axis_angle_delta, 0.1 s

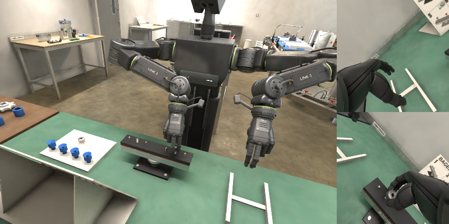R 533 30 124, 0 0 -100, 98 17 0, 19, tips 13 24 104, 20 54 105, 5 56 105, -8 36 47, -18 35 43. L 534 254 169, 0 0 -100, -100 -4 0, 66, tips 12 0 105, 20 -78 106, 5 -79 105, -8 -34 55, -18 -33 50. Base. Camera 1001 158 537, -82 -29 -50, -36 93 5

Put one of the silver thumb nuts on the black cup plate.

right position: 0.0 0.0 -0.5; gripper: 0.4; thumb: 0.1 1.2 -0.3; index: -0.1 -0.4 -0.1; middle: 0.0 -0.8 -0.3; ring: 0.0 0.0 0.0; little: 0.0 0.0 0.0
left position: 0.0 0.0 0.0; rotation: 1.00 -0.02 -0.01 0.1; gripper: 6.6; thumb: 0.0 0.0 0.0; index: 0.0 0.0 0.0; middle: 0.0 -0.1 0.0; ring: 0.0 0.0 0.0; little: 0.0 -0.1 -0.1
